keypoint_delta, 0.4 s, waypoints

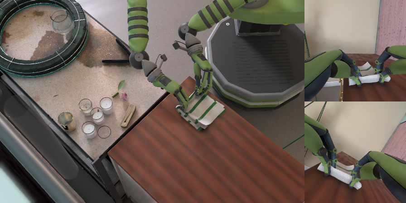R 65 1346 659, 43 80 -41, 56 -59 -58, 0, tips 15 28 147, 23 44 144, 6 41 144. L 128 1347 721, -12 67 -73, -70 46 54, 1, tips 15 -28 146, 25 -43 145, 7 -46 144. Camera 2131, -4 89 45, 100 4 0

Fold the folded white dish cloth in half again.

R512473484502496498497502503t501518498i497490495m499493496 L503478491523485481515485488t501490500i497508496m500504498
